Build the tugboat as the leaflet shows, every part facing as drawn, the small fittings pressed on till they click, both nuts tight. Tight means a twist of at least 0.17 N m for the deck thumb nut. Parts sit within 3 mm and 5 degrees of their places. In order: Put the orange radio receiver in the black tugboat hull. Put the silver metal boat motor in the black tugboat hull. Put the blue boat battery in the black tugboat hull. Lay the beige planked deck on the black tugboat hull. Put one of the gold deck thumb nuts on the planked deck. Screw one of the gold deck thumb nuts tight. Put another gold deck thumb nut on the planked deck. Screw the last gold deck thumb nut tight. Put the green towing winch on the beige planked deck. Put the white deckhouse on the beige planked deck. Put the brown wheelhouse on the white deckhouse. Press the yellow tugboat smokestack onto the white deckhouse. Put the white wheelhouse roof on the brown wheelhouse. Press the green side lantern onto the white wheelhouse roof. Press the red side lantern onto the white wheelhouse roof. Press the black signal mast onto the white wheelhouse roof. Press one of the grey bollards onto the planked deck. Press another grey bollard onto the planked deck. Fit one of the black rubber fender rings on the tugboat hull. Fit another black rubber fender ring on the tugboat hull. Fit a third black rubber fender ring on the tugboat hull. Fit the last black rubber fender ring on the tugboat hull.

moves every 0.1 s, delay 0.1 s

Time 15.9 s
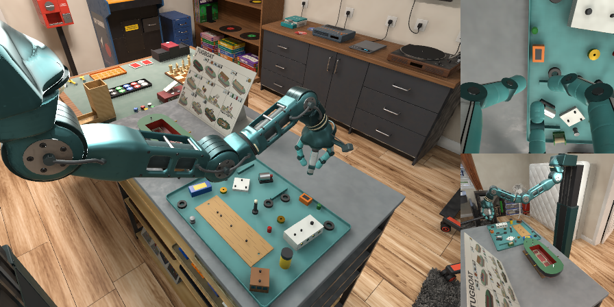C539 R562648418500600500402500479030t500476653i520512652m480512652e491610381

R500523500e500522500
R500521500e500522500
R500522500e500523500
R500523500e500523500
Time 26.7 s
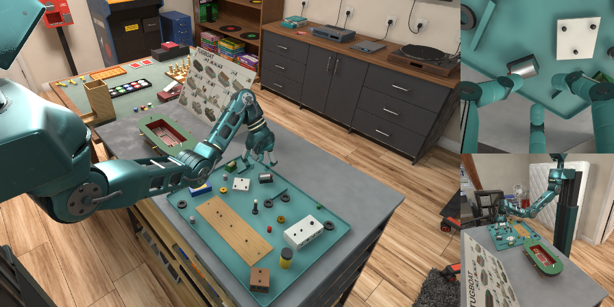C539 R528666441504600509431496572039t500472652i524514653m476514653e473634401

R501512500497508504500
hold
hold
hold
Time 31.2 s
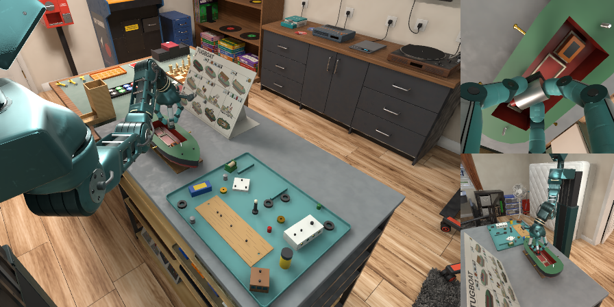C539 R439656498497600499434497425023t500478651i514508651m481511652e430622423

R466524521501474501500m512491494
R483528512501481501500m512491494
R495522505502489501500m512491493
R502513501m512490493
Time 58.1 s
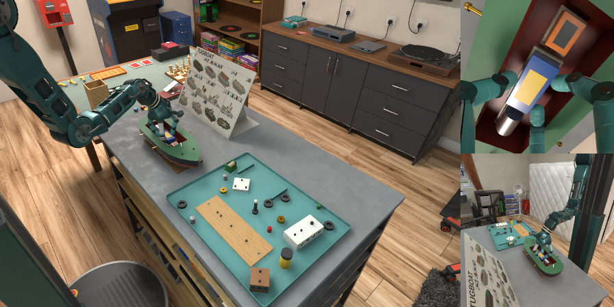C539 R435670493502600503422503438043t500465653i523514650m476514651e390614422

R499492499i504502501m497501501
R499487499i504502501
R500485499t500501500i502501501
R500488500m499501500
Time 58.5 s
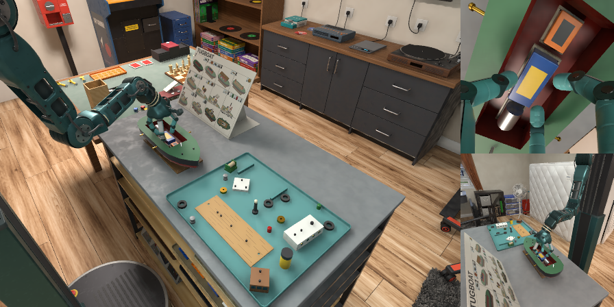C539 R434667493502600503421503438047t500465653i527515651m474515652e390614421

Rt500502500
Ri501500501
R501500500m499501501
hold
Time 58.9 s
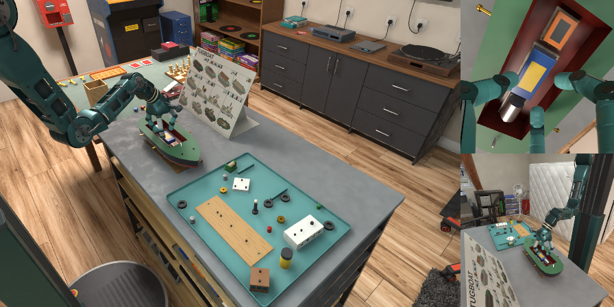C539 R434664493502600503421503438048t500467653i528516652m473516652e390614422

R500498500
R500496500
R500495500
R500494500
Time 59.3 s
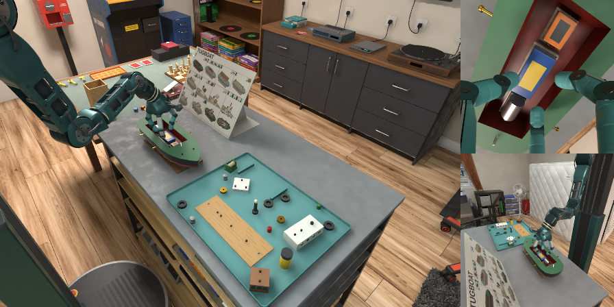C539 R434663493502600503421503438049t500467653i528516652m472516653e390614422

R500495500
hold
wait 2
Rt500497501i502501501m498501501
Rt500485503i513507503m487507503
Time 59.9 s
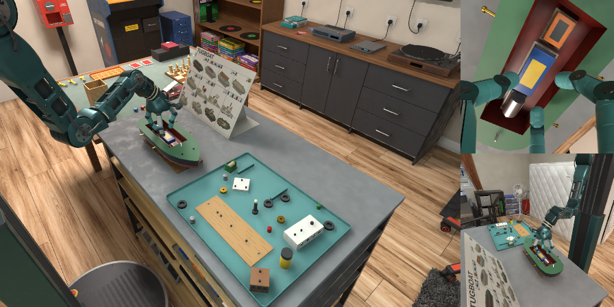C539 R434661493502600503421503438049t500467653i529516653m471517653e390614422

Rt500468504i529517504m471517504
Rt500459500i539522500m462522499
Rt500465496i533519496m467519496
Rt500478495i520511495
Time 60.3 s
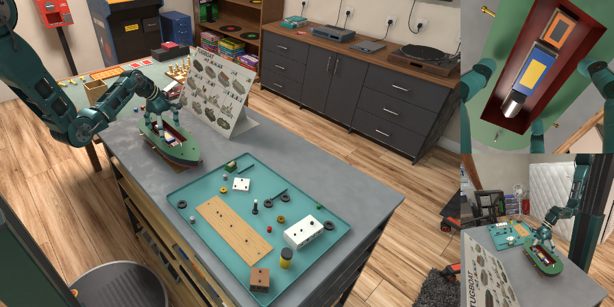C539 R434661493502600503421503438132t500426655i564537655m436537655e390614422

hold
Rt500496499i503502499
hold
hold
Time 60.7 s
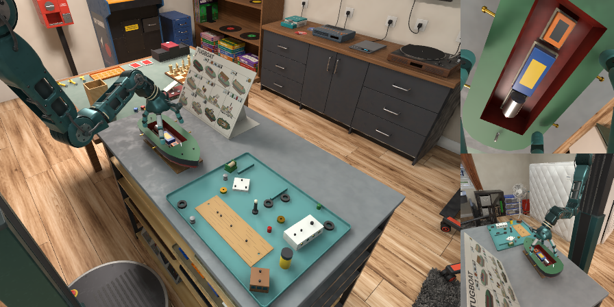C539 R434661493502600503421503438148t500416652i573542652m427542653e390614422

hold
R500492500
R501483499t500504500i497498500m502499500
R504473495500504500500t500510500i492496500m507496500
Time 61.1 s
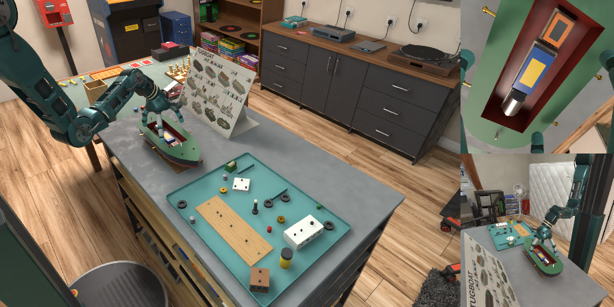C539 R434659493502600503421503438148t500415652i573542652m427542652e390614422

R508469488500508500500t500513500i489494500m510494500
R517480475500510500500t500511500i490494500m510494500
R524497464499511500500t500507500i490494500m510494500
R528506457499511501500t500505500i490494500m510494500
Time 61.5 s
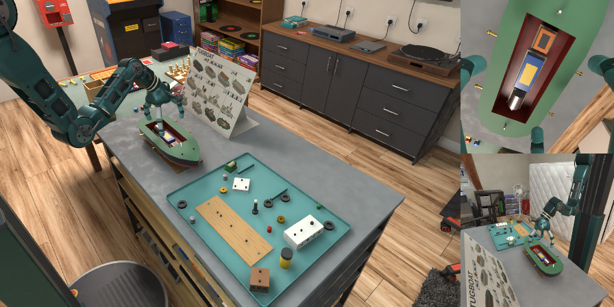C539 R439650485502600503415504447125t500430652i561535653m438536653e391614422

R529506457499511501500t500504500i490494500m510494500
R529507457499511500500t500505500i490494500m510494500
R528507458499511499500t500507500i490494500m510494500
R527507458499511500500t500508500i490494500m510494500
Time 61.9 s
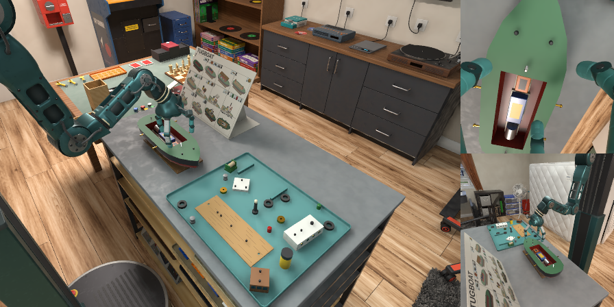C539 R451653467502600502408502462102t500435652i549528652m450529653e391615414

R528506457499511500500t500509500i490494498m510494499
R529506457499511500500t500509500i490494494m510494495
R529506457500511500500t500509500i490494490m510494490
R528506458500511500500t500509500i489494486m511494486
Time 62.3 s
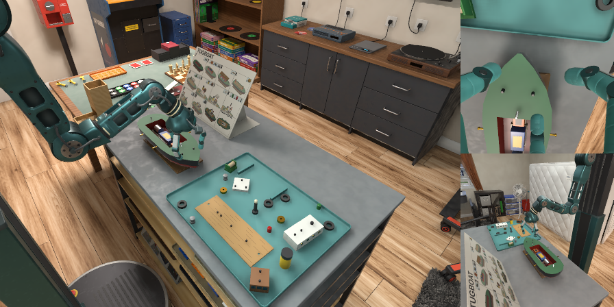C539 R463655449501600501403501477075t500446652i536521649m463521650e391616410

R528506458499511500500t500512495i490494489m510494488
R528507458499511500500t500512491i491495494m510494493
R529506458499511499500t500511488i491495498m509495497
R529506457499511499500t500512488i490494499m510494499
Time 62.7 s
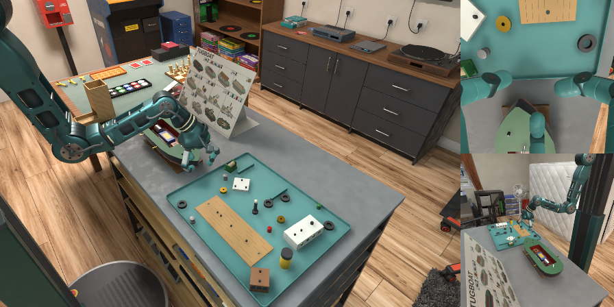C539 R474658431501600501400501493047t500461646i524514637m476514637e395615408

R528506457499511500500t500510493i491495500m509495500
R528506458499511500500t500508496i496497500m504498500
R528506458499511500500t500506499i497498500m503498500
R528506458499511500500t500505500
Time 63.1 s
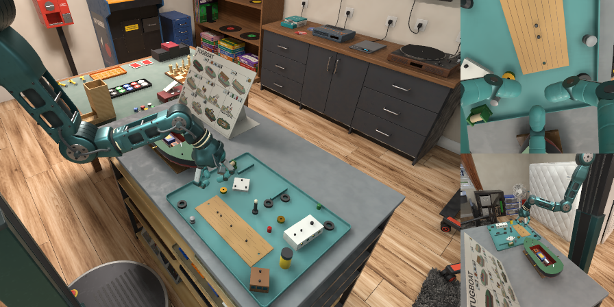C539 R487661411500600501401500511025t500474637i516509637m484509636e405613405

R528506458500511500500t500505500
R527508459500511500500t500507500
R525511463499510500500
R517521474499510499500t500505500
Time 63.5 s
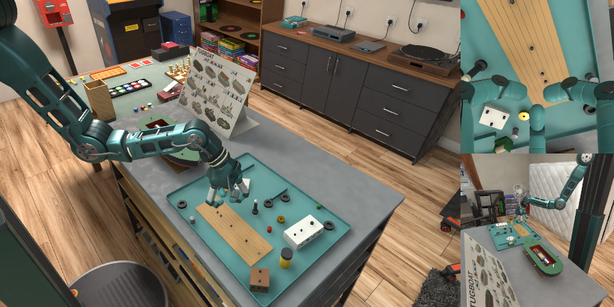C539 R497664396500600501403499524019t500480637i514508636m485508636e413610402

R509530487499509499500t500501499i497498499m503498499
R502528496499507500500t500502500i499500500m501500500
R500519500t500501500
R500510501500502499500i501501501
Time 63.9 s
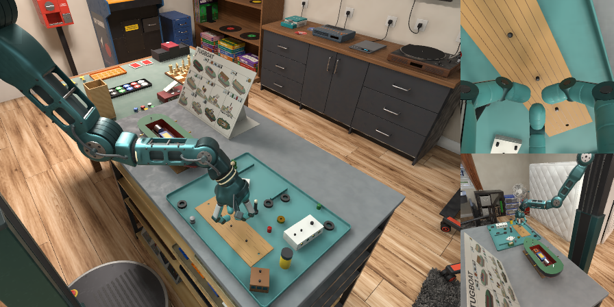C539 R501674390499600500406499535014t500483636i513507636m487508636e419607400

hold
hold
R499500500
R499501500
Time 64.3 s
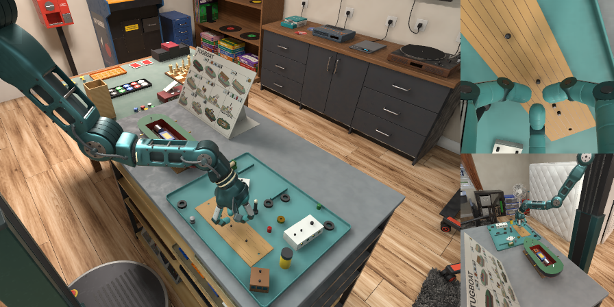C539 R501676391500600500407500536015t500484637i514508637m486508636e419607400

R499504500
R500508500
R500514500499500501500
R500518500
